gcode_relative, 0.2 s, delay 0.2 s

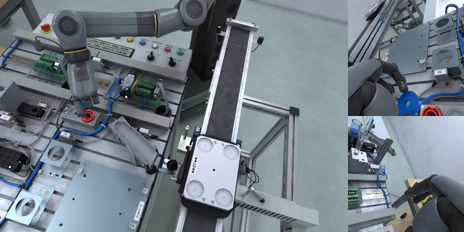R 606 3 1134, 0 0 -100, 100 0 0, 96, tips 17 -13 122, 29 106 124, 6 107 125, -18 107 121. L 697 427 897, 0 0 -100, -19 -98 0, 19, tips 17 -22 108, 26 -71 109, 6 -44 65, -13 -42 58. Camera 710 878 1514, -31 -42 -85, -87 49 8

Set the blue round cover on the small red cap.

T2 G91 G1 X1.0 Y-2.0 Z-12.2 A0.0 B0.0 C0.0 S4.0
